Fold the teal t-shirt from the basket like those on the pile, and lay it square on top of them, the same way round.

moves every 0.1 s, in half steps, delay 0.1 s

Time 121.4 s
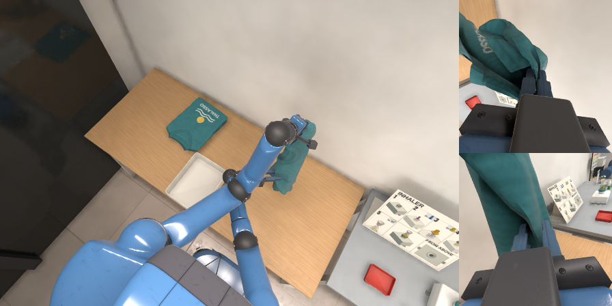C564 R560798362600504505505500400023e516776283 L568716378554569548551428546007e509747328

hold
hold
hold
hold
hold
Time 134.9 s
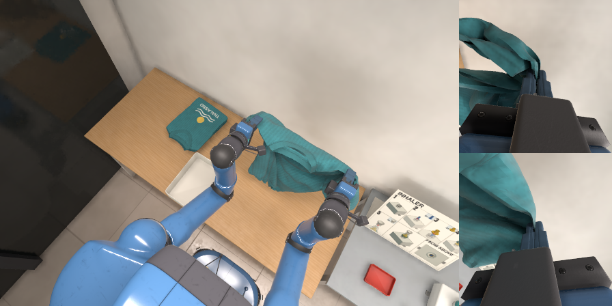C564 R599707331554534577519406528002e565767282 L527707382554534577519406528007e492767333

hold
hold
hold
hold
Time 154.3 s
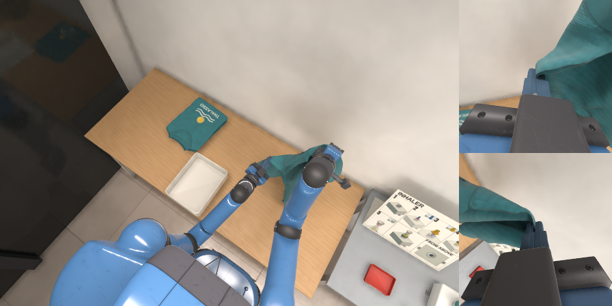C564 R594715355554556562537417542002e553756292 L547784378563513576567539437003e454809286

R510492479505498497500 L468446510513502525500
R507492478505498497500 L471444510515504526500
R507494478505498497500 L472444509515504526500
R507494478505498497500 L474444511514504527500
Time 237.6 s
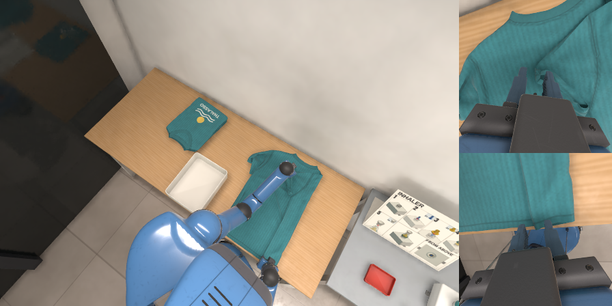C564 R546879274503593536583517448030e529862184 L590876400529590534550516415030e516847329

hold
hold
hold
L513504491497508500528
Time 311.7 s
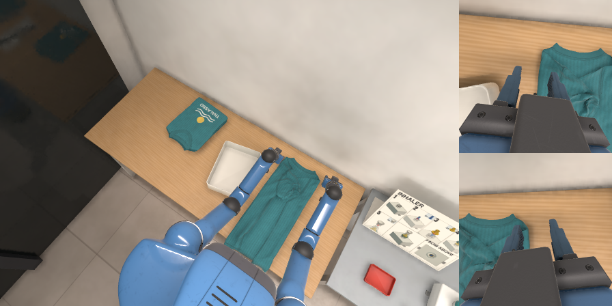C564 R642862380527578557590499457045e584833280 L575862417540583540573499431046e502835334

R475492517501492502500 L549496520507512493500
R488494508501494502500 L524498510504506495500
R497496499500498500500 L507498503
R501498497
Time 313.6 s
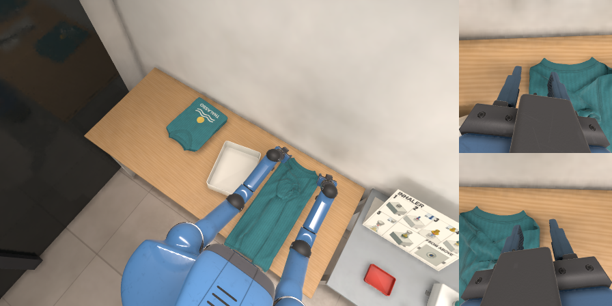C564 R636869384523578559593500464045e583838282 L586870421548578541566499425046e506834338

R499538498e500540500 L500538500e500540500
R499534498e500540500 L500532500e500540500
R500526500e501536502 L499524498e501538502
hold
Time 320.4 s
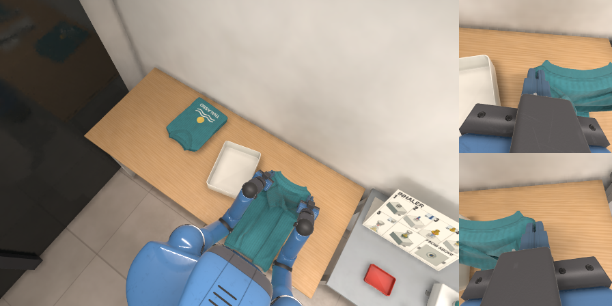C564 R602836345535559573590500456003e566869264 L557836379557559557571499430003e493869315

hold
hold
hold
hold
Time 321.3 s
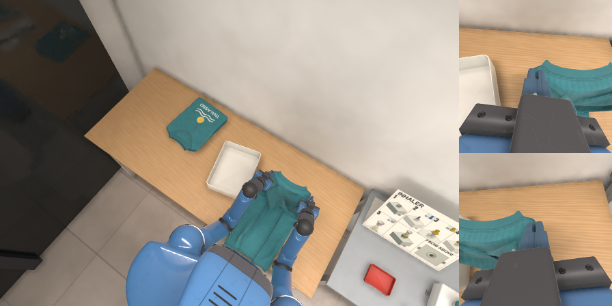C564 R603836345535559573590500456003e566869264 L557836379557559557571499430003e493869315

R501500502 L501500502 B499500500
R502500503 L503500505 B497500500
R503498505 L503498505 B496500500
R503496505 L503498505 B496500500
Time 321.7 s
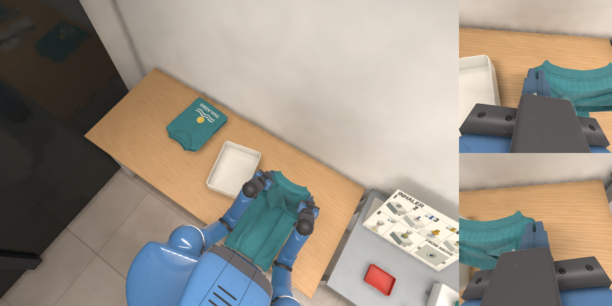C564 R603836345535559573590500456003e565869263 L557836379557559557571499430003e493868315

R506498506 L504498507 B495500500
R508500509 L507498510 B494500500
R508500512 L508498512 B493500500
R509500513 L509498513 B492501500
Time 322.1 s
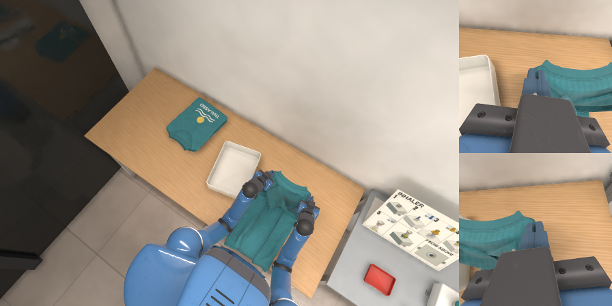C564 R603836345535559573590500456003e565869263 L557836379557559557571499430003e492868314

R509498513 L509498513 B491501500
R510498515 L509500513 B491500500
R513498515 L511500517 B490500500
R514500517 L514498517 B489500500
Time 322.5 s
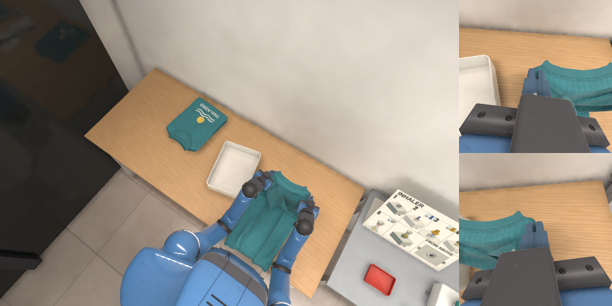C564 R603836346535559573590500456003e564867261 L557836379557559557571499430003e491866313

R512500518 L514498517 B488500500
R512498518 L513498520 B488500500
R513496520 L513498520 B487501500
R515498522 L515498522 B486501500
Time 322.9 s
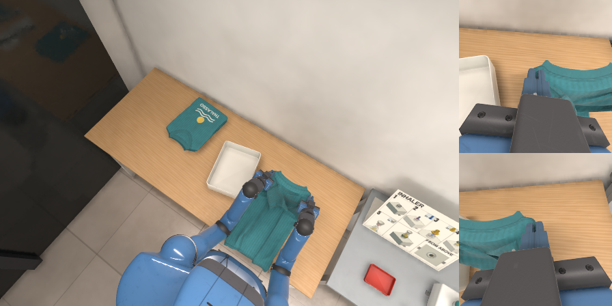C564 R603836346535559573590500456003e562866259 L557836379557559557571499430003e490865311

R517500522 L516500523 B485501500
R517498522 L516500523 B485500500
R517498522 L517498522 B485500500
R518498524 L518498524 B485500500
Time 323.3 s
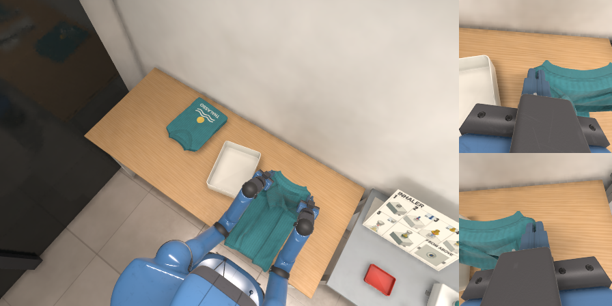C564 R603836346535559573590500456003e561863257 L557836379557559557571499430003e488862308

R520500525 L518498527 B484501500
R518500527 L518498527 B484501501
R518498527 L518500527 B483501501
R518498527 L518498527 B483500500
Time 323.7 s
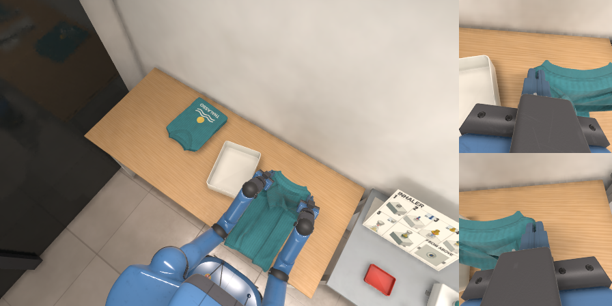C564 R602836346535559573590500456003e559860254 L557836379557559557571499430003e486859306

R519498525 L518498527 B483500500
R520498525 L520498525 B483500500
R519500525 L521498527 B483501500
R519498528 L519498528 B483501500
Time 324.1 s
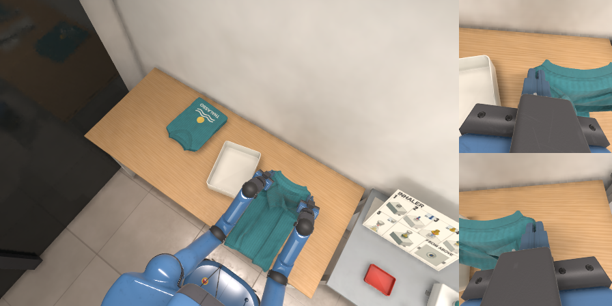C564 R603836346535559573590500456003e556857251 L557836379557559557571499430003e484856303

R518498527 L518498527 B483501500
R519498525 L518500527 B483500500
R521500524 L519498525 B484500500
R519498525 L519498525 B484500500
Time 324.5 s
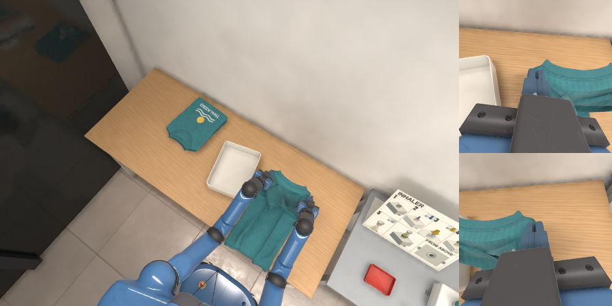C564 R602836346535559573590500456003e554853249 L557836380557559557571499430003e482851300

R519500525 L519498525 B484501500
R518498527 L517500525 B484501500
R516498523 L514498524 B484501500
R516496523 L516498523 B484500500
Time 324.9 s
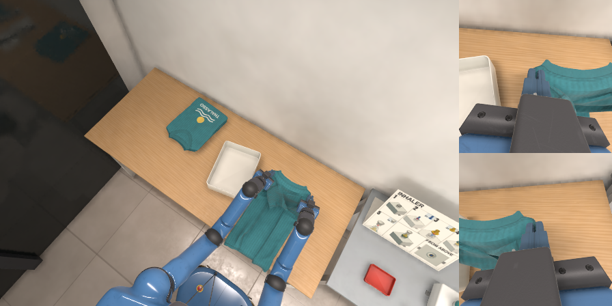C564 R603836346535559573590500456003e552849246 L557836380557559557571499430003e480847297

R517498522 L517496522 B485500500
R516498520 L516498520 B486500500
R516500520 L514500522 B487500500
R514500522 L514500522 B487500501
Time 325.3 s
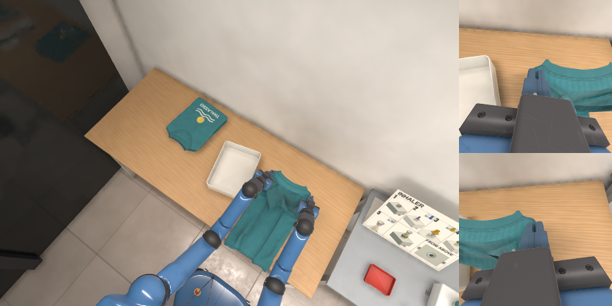C564 R603836346535559573590500456003e551844243 L557836379557559557571499430003e478842295

R513500520 L513498520 B488501501
R511498517 L511498517 B489501500
R511498517 L511498517 B489500500
R513498516 L511500517 B490500500
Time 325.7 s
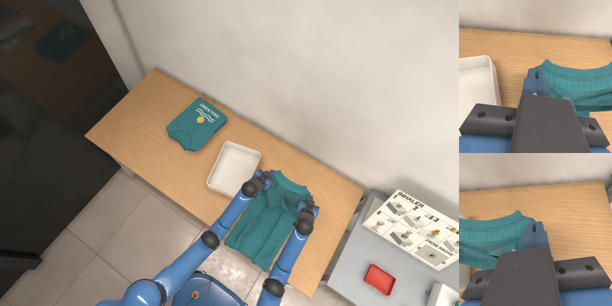C564 R602836346535559573590500456003e549840242 L557836379557559557571499430003e476838293

R511498512 L510498515 B491500500
R511500512 L509498513 B492501500
R509500513 L508500512 B492500500
R507498510 L507498510 B493500500
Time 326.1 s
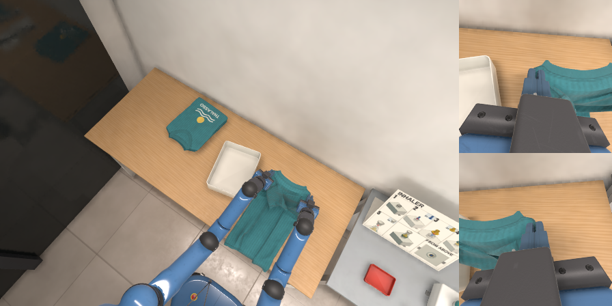C564 R603836346535559573590500456003e548836240 L557836380557559557572499430003e475834291

R504498507 L506498508 B494500500
R506498506 L506498506 B495501500
R504500507 L503500505 B496500500
R503500505 L503500505 B497500500
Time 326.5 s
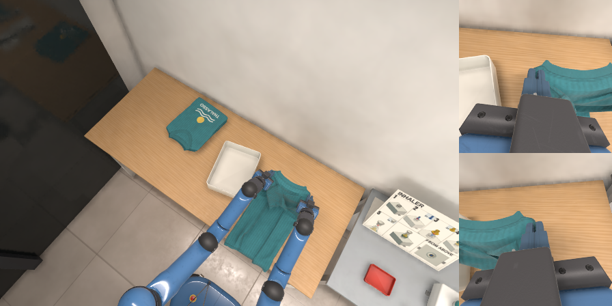C564 R602836346535559573590500456003e547834239 L557836379557559557572499430003e474831290

R502498503 L502500503 B498500500
L501498502
hold
hold
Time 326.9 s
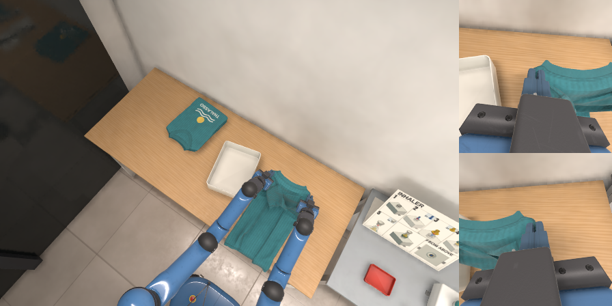C564 R602836346535559573590500456003e547833239 L557836379557559557572499430003e474830290

hold
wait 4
R494486492502500499500 L494488492502500499500
R489472483 L486474483
R479460473503500498500 L478462471503500498500
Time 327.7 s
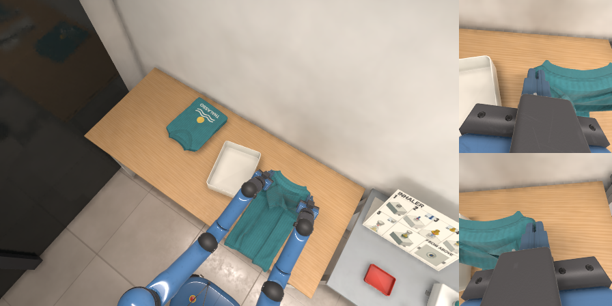C564 R602834345535558573590500456003e547834238 L556834378557558558571499430003e474831290

R473450463505502497500 L472454461505500497500
R471448457507502496500 L468454456507500496500
R470452455507500496500 L468454456507498496500
R469458453506502498500 L467458455504498495500
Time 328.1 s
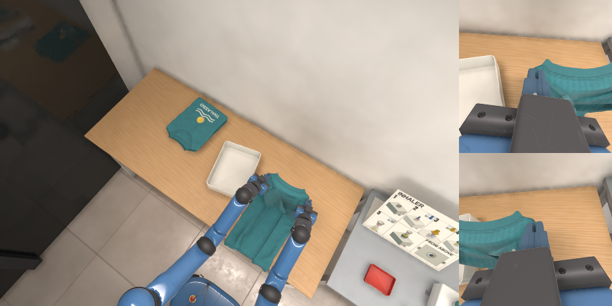C564 R596824337537554575590500456003e544839236 L549825370559554560572500430003e472838287

R467464455506502498500 L468464452504498495500
R466478453505502497500 L466480448505498497500
R465494451505502497500 L464498447505498497500
R466512448505500497500 L464514450504500495500
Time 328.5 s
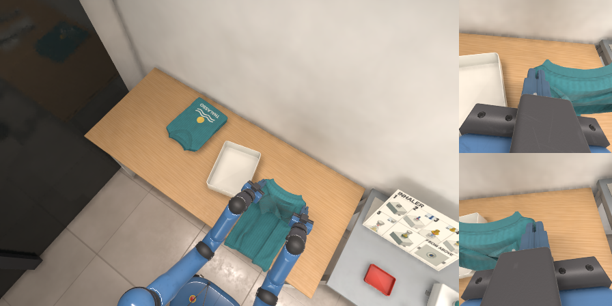C564 R588818327539550577589500454003e541845233 L542819359559550563573500431003e469845282

R467526450505500497500 L465526451504500495500
R468536452505500497500 L465536451505500497500
R468542452505500497500 L468542452505500497500
R468546456506500498500 L467546455505500497500
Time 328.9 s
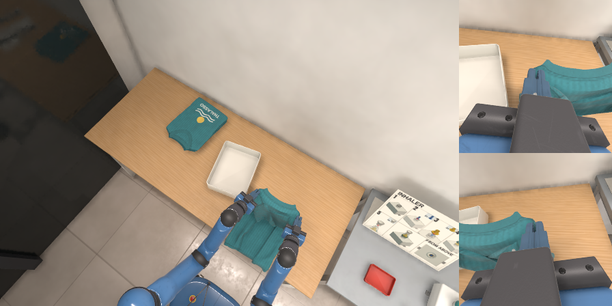C564 R581824316541546579589500454003e536857224 L534825349561546565573500431003e463857274

R469550461506500498500 L468548456505500497500
R472552461505500497500 L471550460504500495500
R473552460505500497500 L473552460504500495500
R473554460505500497500 L474552457505500497500
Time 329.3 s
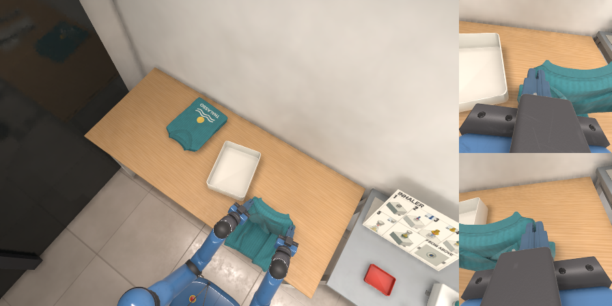C564 R574835307541541581589500454003e528868211 L527836339563541566573500431003e453868263

R472554461507500496500 L473550456507500496500
R471550460508500497500 L469548458506500494500
R471548457506500498500 L468546459504500495500
R471550457505500497500 L469548458505500497500
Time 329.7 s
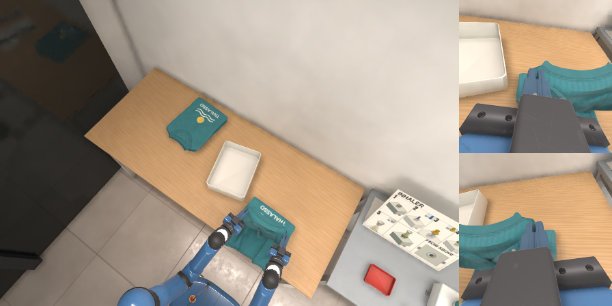C564 R568847298542536583589500454003e520876195 L521847330564537568573500431003e441877249

R472550458505500497500 L471550457505500497500
R472550458505500497500 L471550457505500497500
R472550461505500497500 L472550458504500495500
R474548462506500498500 L472548461504500495500
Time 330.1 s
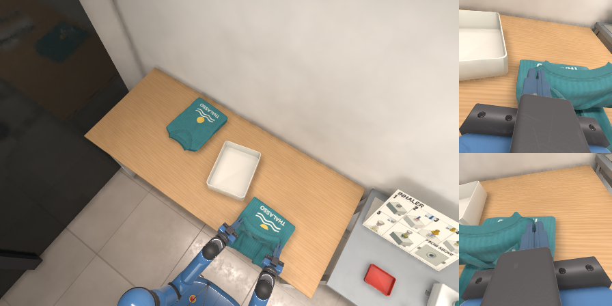C564 R562858289543532584589500454003e513881178 L514858320565532569573500431003e428881236

R476546463506500498500 L472546461505500497500
R474546465505500497500 L474544462505500497500
R474546465505500497500 L476542463505500497500
R475544466505500497500 L476544463504500495500
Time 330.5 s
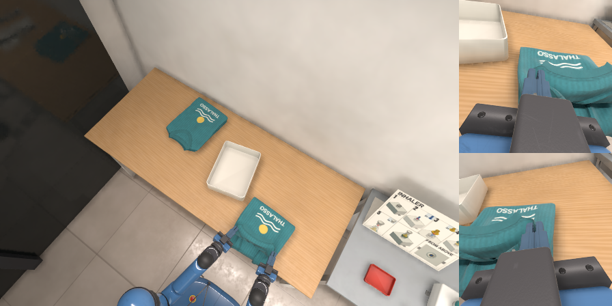C564 R556868281544528585589500454003e507881162 L508868312566528570573500431003e414881224

R475542466505500497500 L476544463504500495500
R478540467503500498500 L477540465503500498500
R482538469504500499500 L479536468503500498500
R483534475504500499500 L481534472503500498500
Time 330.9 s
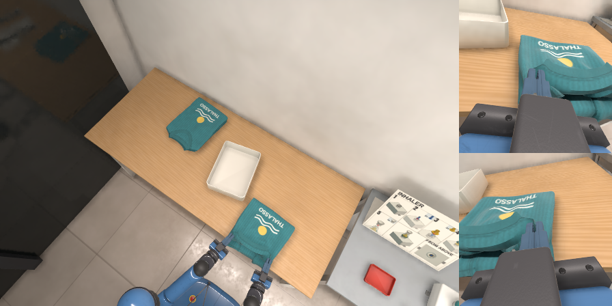C564 R551877273544524586589500454003e503879149 L503877304567524570573500431003e403879215

R484532480503500498500 L485530474503500498500
R487524484503500498500 L487524480
R489518488 L491518487502500499500
L496508493
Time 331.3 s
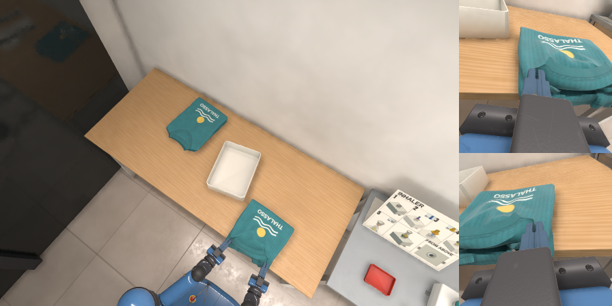C564 R547884269544521587589500455003e502877141 L500883299567522571573500431003e396877211

R501502497
R502500499
hold
hold
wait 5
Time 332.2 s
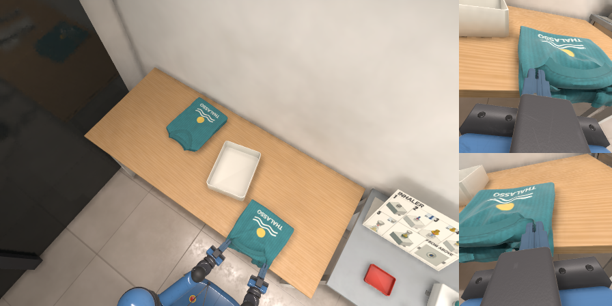C564 R547885269544521587589500455003e502877140 L499884299567521571573500431003e395876211

R498504497503502498536 L496508498502498496537
R497510495507502496500 L494516494506498494500
R496512493505500497500 L494516492504500495500
R495508496 L496512491
